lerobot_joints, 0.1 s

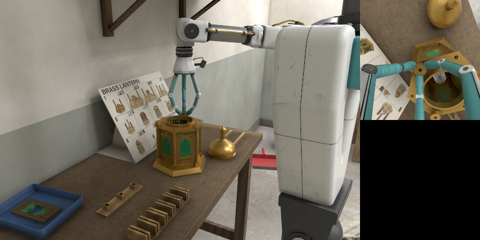R joints 90 62 -83 113 91 -95 -78, 545 -318 177, 0 0 -100, -63 78 0, 17, tips 0 -14 198, 13 7 199, -14 7 198. Torso joints 354. Base. Camera -82 499 511, 59 -74 -33, -79 -62 -1
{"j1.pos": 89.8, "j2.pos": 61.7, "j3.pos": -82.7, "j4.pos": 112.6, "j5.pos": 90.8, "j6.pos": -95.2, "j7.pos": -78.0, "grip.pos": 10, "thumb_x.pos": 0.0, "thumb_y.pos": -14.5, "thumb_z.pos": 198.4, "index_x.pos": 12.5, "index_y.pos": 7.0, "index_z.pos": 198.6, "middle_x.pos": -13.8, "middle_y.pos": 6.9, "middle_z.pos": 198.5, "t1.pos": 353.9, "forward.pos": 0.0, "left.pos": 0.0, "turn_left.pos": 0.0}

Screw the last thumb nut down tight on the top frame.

{"j1.pos": 91.5, "j2.pos": 61.7, "j3.pos": -84.1, "j4.pos": 112.5, "j5.pos": 91.7, "j6.pos": -95.3, "j7.pos": -39.4, "grip.pos": 2, "thumb_x.pos": 0.0, "thumb_y.pos": -5.4, "thumb_z.pos": 195.4, "index_x.pos": -1.6, "index_y.pos": -0.1, "index_z.pos": 193.6, "middle_x.pos": -1.5, "middle_y.pos": 1.0, "middle_z.pos": 194.3, "t1.pos": 350.2, "forward.pos": -0.1, "left.pos": 0.0, "turn_left.pos": 0.0}
